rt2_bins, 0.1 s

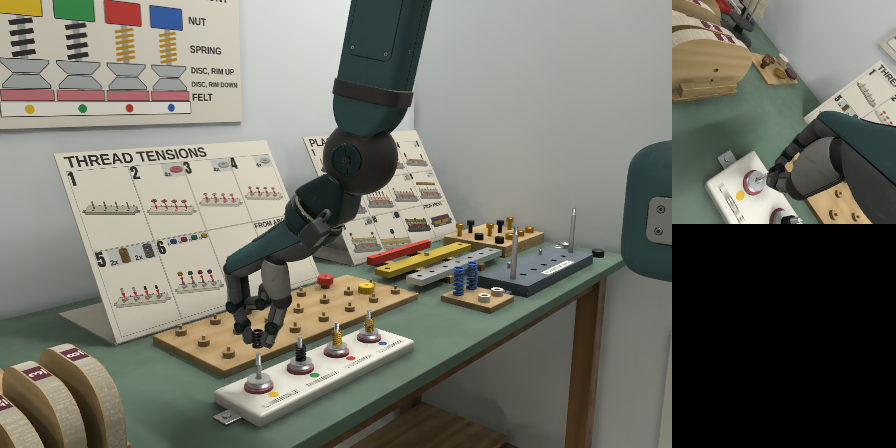R 516 205 82, 2 1 -100, 92 38 2, 1, tips 15 35 124, 16 59 125, 6 44 66. Camera -17 574 341, 72 -66 -20, -68 -74 0

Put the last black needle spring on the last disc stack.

0 127 128 127 128 128 128 255 128 128 128 128 128 128 128 128 128
